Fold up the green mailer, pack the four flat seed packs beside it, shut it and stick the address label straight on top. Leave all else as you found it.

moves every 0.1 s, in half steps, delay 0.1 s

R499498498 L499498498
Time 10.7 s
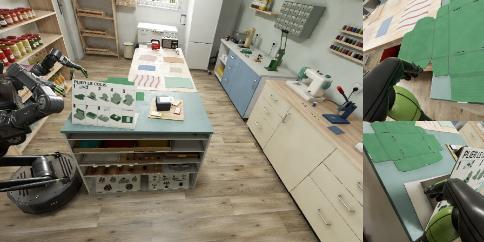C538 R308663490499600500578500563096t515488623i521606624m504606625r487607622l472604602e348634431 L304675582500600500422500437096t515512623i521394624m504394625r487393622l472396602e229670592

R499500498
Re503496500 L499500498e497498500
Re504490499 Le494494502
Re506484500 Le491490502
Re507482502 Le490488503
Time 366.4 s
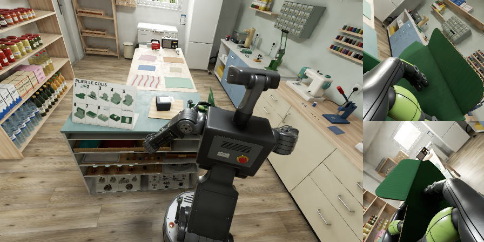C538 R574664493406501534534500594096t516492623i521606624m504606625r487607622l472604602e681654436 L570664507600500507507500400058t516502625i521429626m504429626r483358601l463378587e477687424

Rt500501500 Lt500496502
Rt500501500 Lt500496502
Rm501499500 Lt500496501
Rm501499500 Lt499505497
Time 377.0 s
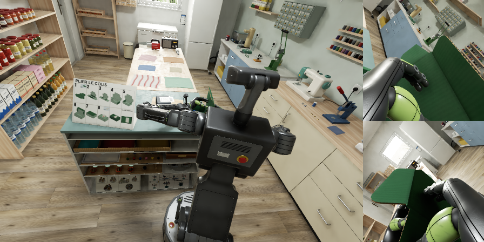C538 R572664499413500549549500587096t515492623i521606624m504606626r487607622l472604602e673658441 L567664522600499493493500400073t519517621i521429626m504429626r483358601l463378587e461649453

R503498492501496502500t501499500 L512500561500516503500
R502498490500496500500t500497500 L507498557498514501500
R502498490500494500500t500496500 L504496557500512500500
R505498490500494500500 L503498558500512500500
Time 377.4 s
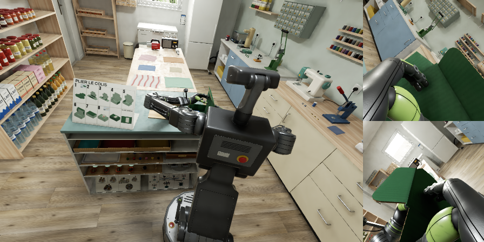C538 R572664498411500547547500589096t515489623i521606624m504606626r487607622l472604602e674657440 L569664536598500481481500402073t519517621i521429626m504429626r483358601l463378587e470639467

R505498490500496500500t500499500 L505500559500512500500
R505498490500494500500 L505500559500512500500
R506498492500494500500 L505498559500510500500
R505498493500494500500 L503494550501508502500
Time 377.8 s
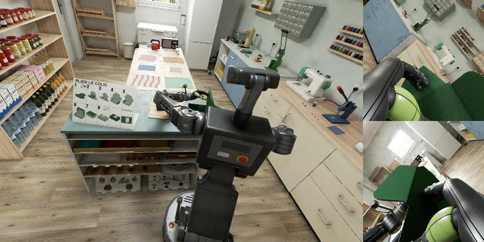C538 R573664496409500542542501591096t515488623i521606624m504606626r487607622l472604602e677656439 L569665550595499470470500405073t519517621i521429626m504429626r483358601l463378587e488638479

R503498492 L501496538501508502500
L500496524
hold
hold
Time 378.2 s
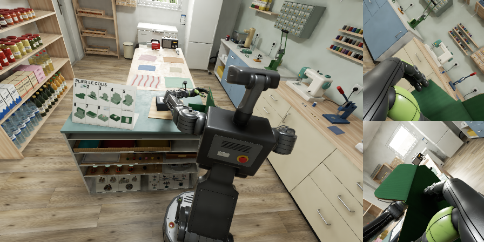C538 R573664496409500541541501591096t515488623i521606624m504606626r487607622l472604602e678656438 L569665556594500466466501406073t519517621i521429626m504429626r483358601l463378587e498639482

hold
L500498497500500500500
hold
hold
